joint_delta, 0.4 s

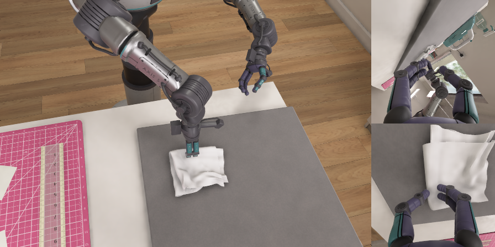R joints 122 38 22 64 -46 -62 50, 417 -347 892, 5 -4 -100, 67 -74 7, 10, tips 0 -11 95, 8 11 96, -8 11 96. L joints 73 1 103 47 132 34 -24, 466 -133 921, 23 -93 -29, 74 -3 67, 18, tips 0 15 96, 8 -14 97, -8 -14 97. Torso joints 274. Camera 583 -679 1510, -28 51 -82, 85 52 3

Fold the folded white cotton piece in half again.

R480494499493500511496506t500496501i500502501m500503501 Lt500500501i500500500m500500500
